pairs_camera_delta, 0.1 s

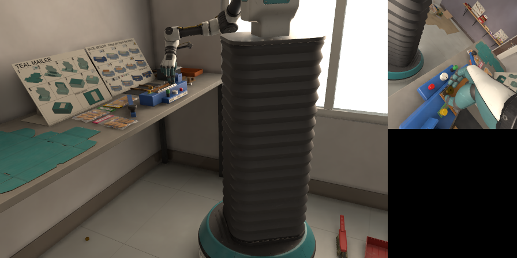R -114 -259 1707, 4 93 38, -16 38 -91, 27, tips 15 26 124, 24 68 125, 6 68 126, -10 40 66, -21 39 60. Base. Camera 1277, -5 -92 -38

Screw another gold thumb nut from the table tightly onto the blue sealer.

position x=+0 y=+1 z=-1 rotation rx=-0.8 ry=-17.3 rz=-7.7 grip=-7 thumb thumb_x=+0 thumb_y=+4 thumb_z=+0 index index_x=+0 index_y=-5 index_z=+0 middle middle_x=+0 middle_y=-5 middle_z=+0 ring ring_x=+0 ring_y=+0 ring_z=-1 little little_x=+0 little_y=+0 little_z=+0 | base forward=+0 left=+0 turn_left=+0.0
